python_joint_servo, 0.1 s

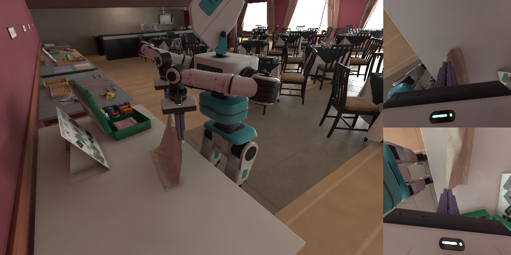R joints 114 34 -96 121 111 -86 16, 336 -98 1062, 0 0 -100, 94 -34 -1, 2. L joints 105 43 -93 103 -77 95 -52, 447 188 1063, 0 0 -100, 92 -38 0, 2. Torso joints 402. Base. Camera 820 818 1500, -49 -73 -48, -82 58 -3
right.servo_j([1.992, 0.590, -1.679, 2.117, 1.941, -1.498, 0.276])
right.gripper.move(0.002)
left.servo_j([1.841, 0.746, -1.616, 1.794, -1.348, 1.664, -0.906])
left.gripper.move(0.002)
torso.move(0.402)
base.move(0.000, 0.000, 0.000)

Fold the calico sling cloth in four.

right.servo_j([2.015, 0.653, -1.644, 2.115, 1.986, -1.564, 0.158])
right.gripper.move(0.001)
left.servo_j([1.883, 0.737, -1.593, 1.841, -1.289, 1.688, -0.764])
left.gripper.move(0.000)
